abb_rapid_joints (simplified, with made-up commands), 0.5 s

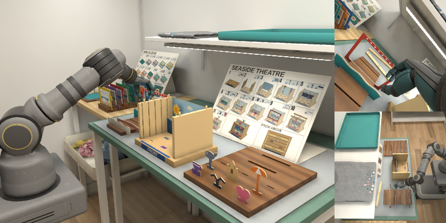R joints 17 57 78 89 -106 64 81, 581 253 143, 22 1 -98, 98 1 22, 21, tips 12 23 104, 18 56 105, 3 56 105. Torso joints 474. Base. Camera -33 -779 445, 55 78 -29, 81 -58 -2
MoveAbsJ [17.4,56.7,78.5,89.0,-105.6,64.4,80.5], v10, fine, tool0;
g_MoveTo 20.7;
Set_thumb [12.3,22.5,104.5];
Set_index [17.7,56.1,105.2];
Set_middle [2.9,55.5,105.2];
Set_torso [474.1];
Set_base [0.0,0.0,0.0];

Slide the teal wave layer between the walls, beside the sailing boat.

MoveAbsJ [-5.7,69.9,67.9,67.8,-114.1,64.4,83.9], v300, fine, tool0;
Set_thumb [12.4,22.3,104.5];
Set_middle [3.0,55.6,105.2];
